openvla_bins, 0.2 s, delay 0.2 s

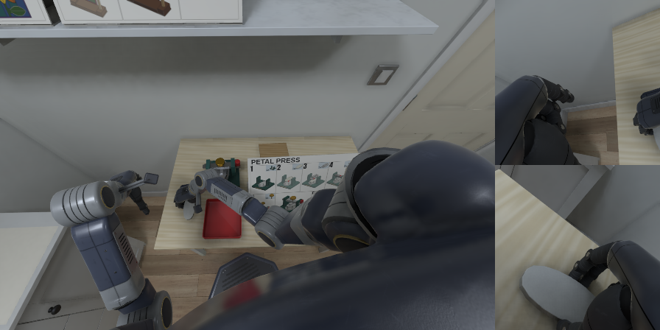R -267 182 805, -2 56 83, -100 2 -3, 45, tips 15 16 124, 25 77 126, 6 76 125, -10 43 56, -22 42 50. L -326 91 546, 0 55 84, 46 74 -49, 72, tips 15 12 123, 16 -106 124, 6 -43 74, -10 -40 66, -21 -39 60. Base. Head -27 57. Camera 788, 0 -55 -84

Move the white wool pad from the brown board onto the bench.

128 122 119 128 128 128 145 128 125 128 128 131 128 128 131 128 128 128 128 128 128 128 128 128 128 128 128 128 191 128 128 128 128 128 128 128 128 128 128 128 128 128 128 128 128 128 128 128 128
